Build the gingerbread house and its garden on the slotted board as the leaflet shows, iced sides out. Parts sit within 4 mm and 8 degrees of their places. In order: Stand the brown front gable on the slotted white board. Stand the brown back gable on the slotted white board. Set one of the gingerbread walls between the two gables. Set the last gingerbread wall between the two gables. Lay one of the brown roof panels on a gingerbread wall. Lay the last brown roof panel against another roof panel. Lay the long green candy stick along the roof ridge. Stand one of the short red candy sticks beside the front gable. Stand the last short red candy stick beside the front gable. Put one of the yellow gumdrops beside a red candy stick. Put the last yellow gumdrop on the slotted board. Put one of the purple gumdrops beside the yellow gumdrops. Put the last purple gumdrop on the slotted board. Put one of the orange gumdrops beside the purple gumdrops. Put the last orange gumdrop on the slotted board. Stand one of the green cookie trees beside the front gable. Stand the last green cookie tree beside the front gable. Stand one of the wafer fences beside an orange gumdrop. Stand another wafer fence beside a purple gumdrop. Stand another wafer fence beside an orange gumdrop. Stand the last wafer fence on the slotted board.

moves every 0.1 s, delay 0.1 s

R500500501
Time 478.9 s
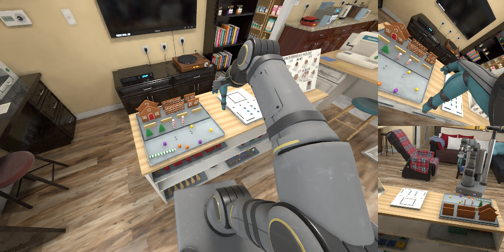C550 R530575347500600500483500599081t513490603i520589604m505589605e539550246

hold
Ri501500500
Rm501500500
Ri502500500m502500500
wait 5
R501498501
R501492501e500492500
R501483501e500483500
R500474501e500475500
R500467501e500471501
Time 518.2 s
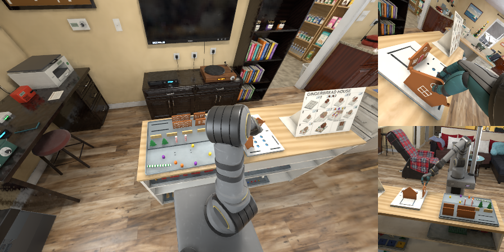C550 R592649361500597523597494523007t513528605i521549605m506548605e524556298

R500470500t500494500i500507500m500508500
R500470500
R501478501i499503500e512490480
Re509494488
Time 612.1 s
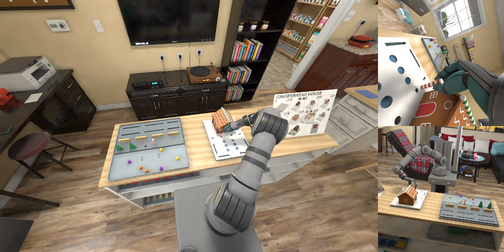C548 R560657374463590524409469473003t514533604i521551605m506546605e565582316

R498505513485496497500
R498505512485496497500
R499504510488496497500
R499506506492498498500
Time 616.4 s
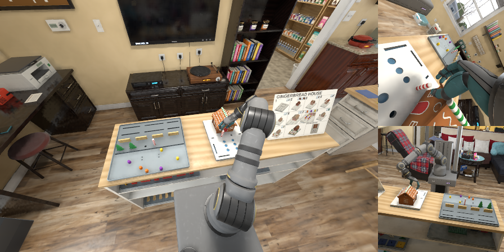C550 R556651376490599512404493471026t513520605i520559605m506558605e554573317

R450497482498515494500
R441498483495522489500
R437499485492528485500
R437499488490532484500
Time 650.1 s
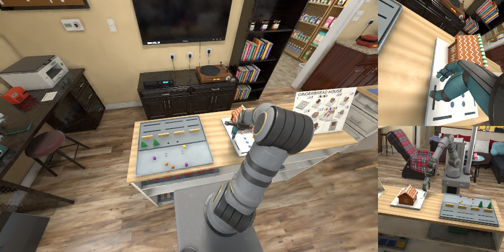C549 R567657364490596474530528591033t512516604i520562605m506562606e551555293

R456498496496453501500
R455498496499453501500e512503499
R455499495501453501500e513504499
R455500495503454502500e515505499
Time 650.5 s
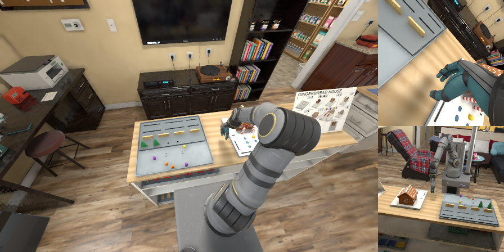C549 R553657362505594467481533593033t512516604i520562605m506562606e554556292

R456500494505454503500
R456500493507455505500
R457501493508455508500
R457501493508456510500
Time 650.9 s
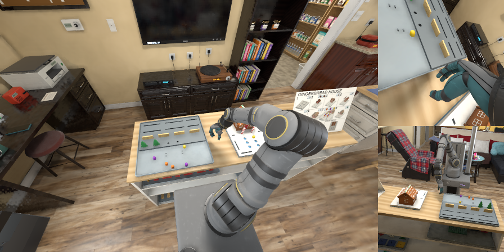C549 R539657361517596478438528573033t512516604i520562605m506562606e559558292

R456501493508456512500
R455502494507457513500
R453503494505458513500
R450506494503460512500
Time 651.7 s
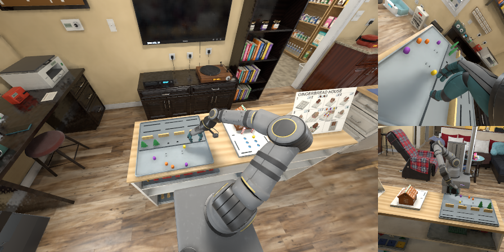C549 R508660357503600500400503496033t512516604i520562605m506562606e571574305

R461513495
R476509497
hold
hold
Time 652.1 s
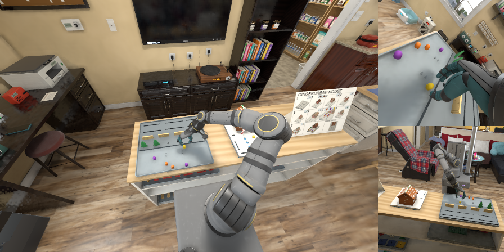C549 R495664355500600500401500483033t512516604i520562605m506562606e566579313

hold
hold
R499510501
R498519502t501504500i500497500m500497500
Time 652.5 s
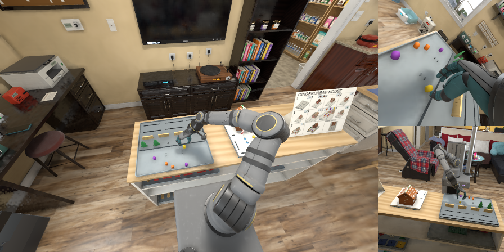C549 R494665355500600500401500483033t512516604i520562605m506562606e565579313

R498526502t501506500i500495500m500494500
R499525501i500495500
R500518500t500504500i500494500m500494500
Rt500504500i500494500m500494500
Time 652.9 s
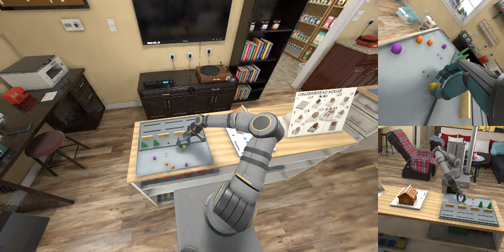C549 R493673356500600500401500483023t513522604i520557605m506557606e565583316

Rt500504500i500494500m500494500
Rt500504500i500494500m500494500
Rt500504500i500494500m500494500
Rt500499500i499494500m500499499
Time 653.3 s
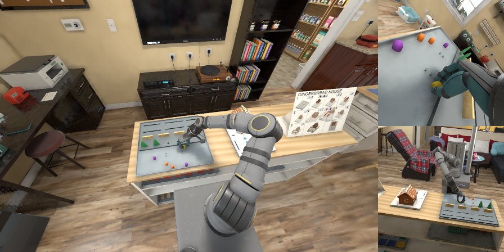C549 R493674355500600500401500483013t513525605i521550606m506551606e565584317

R501497500t500504499i499498499m500497498
R501495501t501510497i499497498m499496497
R500490500t501513496i499497498m499495498
R500487500t501511497
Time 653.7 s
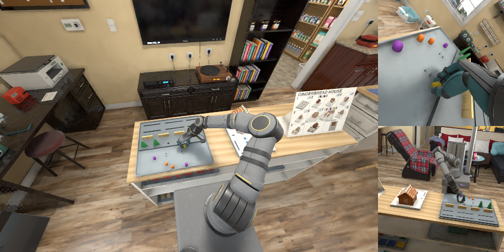C549 R493673355500600500401500483011t513525604i520548605m505549605e565584317

R500485500
R500486500i499495498
R500489500
hold
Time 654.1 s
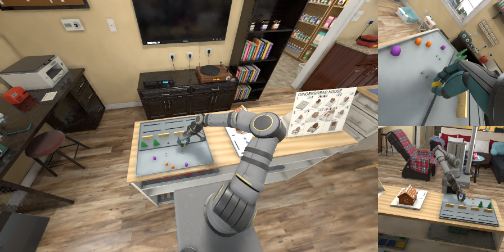C549 R493669356500600500401500483010t513526604i520549605m505549605e565581315

hold
hold
hold
R510496502499501500500
R520491503499504500500
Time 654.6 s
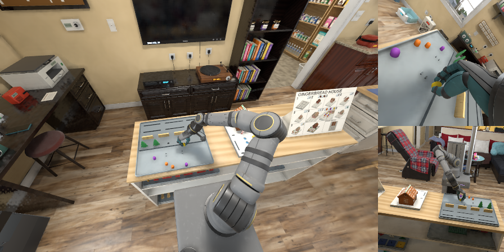C549 R493668355500600500401500483010t513526604i520549605m505549605e565581315

R533487506500513499500
R540484507500522497500
R544483507500531495500
R545482507499538493500t500511497m500494498
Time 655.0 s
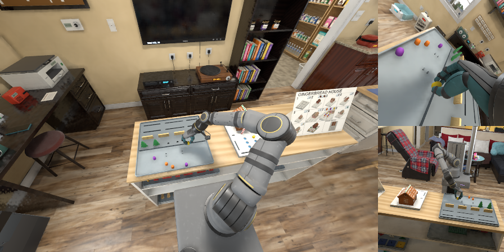C549 R501665357501600500400501494010t513526604i520549605m505549605e569577309

R544484507498542491500t500512496i499494498
R543487507496545490500t500514496m500493497
R542490507495546490500
R541491508494547491500t500509498i499496499m500495498
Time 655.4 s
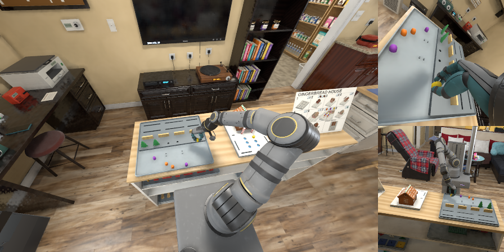C549 R515659359509600496408510537010t513526604i521548605m505549606e566565298

R539493508494547492500t500509497
R538494508494548494500t500510497m500494498
R538496508495548495500t500511496i498495498m500494497
R538496509496549497500t500513496i498494498m500493497
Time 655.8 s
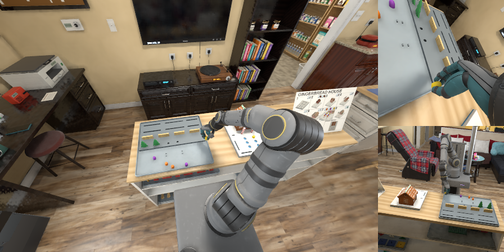C549 R528657361512598483439521576010t513526604i521549605m505550606e555556292

R538497508498549498500
R538497507501549499500
R538498506503549499500t501513496
R538498505506549499500
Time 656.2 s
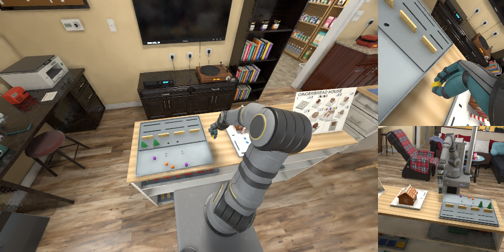C549 R540657363503597475487525596010t512526604i520548605m506550606e546553291

R537499505508548498500
R537499504509548496500
R537499504510548494500
R537499504511547492500e473504510
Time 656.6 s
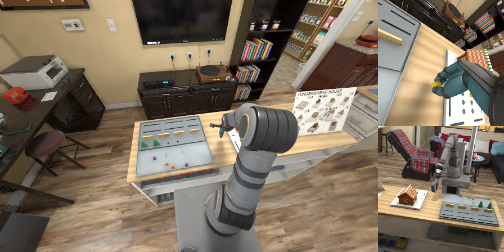C549 R551657365492598483538519590010t512526604i520548605m506550606e539552291

R538500505511547489500e473507515
R539500506511546487500
R540501507510545484500
R541503507509544483500
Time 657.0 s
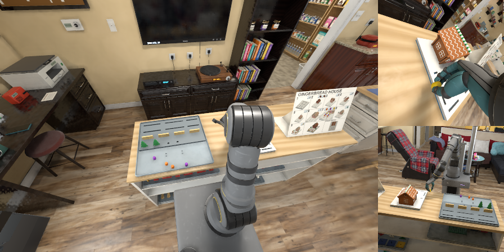C549 R563657366496600497580505560010t512526604i520548605m506550606e531554295

R543506507506544483500
R546510508504542485500
R550514508502536488500
R551518508500528492500
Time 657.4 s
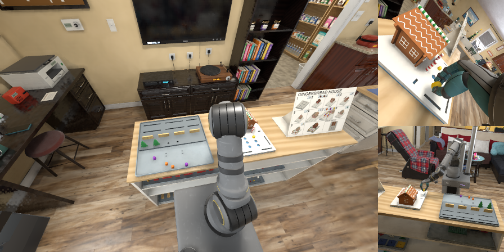C549 R577658369513599503598487516010t512526604i520548605m506550606e525562307

R545518507500517495500
R536516505
R523510503500503499500
R513505501t502513496m499492496
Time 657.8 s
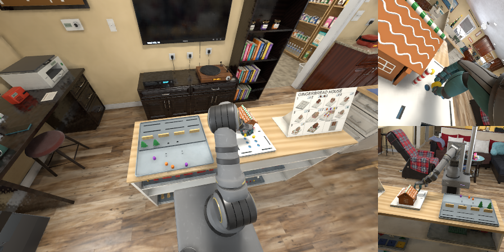C549 R592663371520598499598480492010t512526604i520548605m506550606e528573317

hold
hold
hold
R500500500
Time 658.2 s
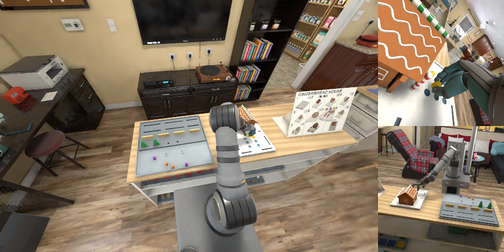C549 R595664371520598499597480491010t513526604i520548605m505549605e529574319

R500501500
R499505500
R498509500501500499500
R498512500
R498513499
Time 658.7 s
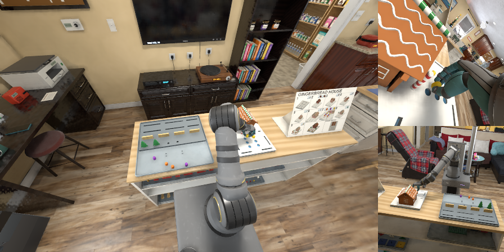C549 R595666371521598499597479491010t513526604i520548605m505549605e529575319

R498512500501500500500
R499511500
R498508500
R498504500
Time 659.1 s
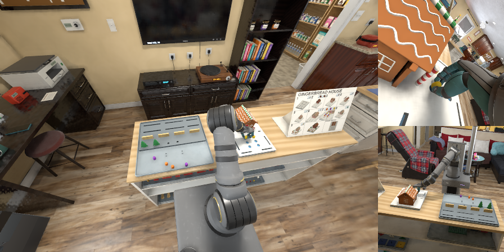C549 R594670371521598500597479491010t513526604i520548605m505549605e528577321

R497502500
R497501500500500501500
R500502500501500508500
R503502500501500515500
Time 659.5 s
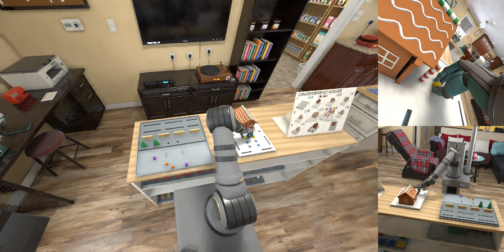C549 R594671371521598500597479491010t513526604i520548605m505549605e527578321

R505502500502500519500t500509498i499496499m499494498
R505501500502500517500
R504501500502500512500i499495498
hold
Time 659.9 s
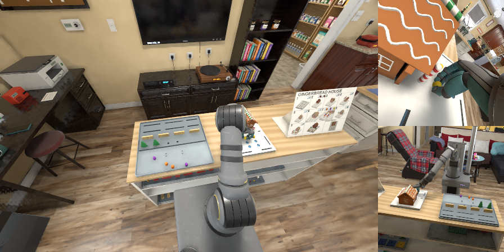C549 R594672371505600502599496491010t513527604i520549606m505550606e535574319

hold
hold
hold
R501500500499500501500t501513496i499495498
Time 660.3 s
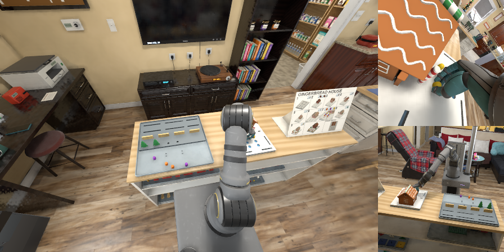C549 R594672371499600503600501491010t513526605i520548605m504549606e538573319

R501500500498500501500t501514495i499494498m500493497
R501500500497499500500t500512496i499495498m500494497
R501500500t500507498i500497499m500496498
R501499500498500500500t500502500i500499500m500499500
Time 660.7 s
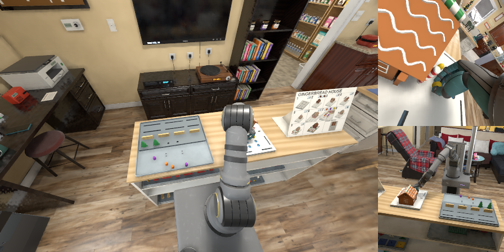C549 R595672371498600501600502491010t513526604i520548605m504549606e539574319

R501499500499500500500t500499500i500501500m500501500
R501498500t500499500i499501500m500501500
R500496501t500499500i499502500m500502500
R500489501t500498500i500503500m500502500
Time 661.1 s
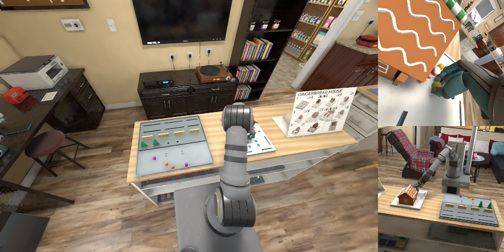C549 R595671371499600499600501491014t513524605i520550605m504551606e539574319

R500482501t500495500i500507500m500507500
R500477500t500494500i500508500m500508500
R500477500t500497500
R500483500m501503499
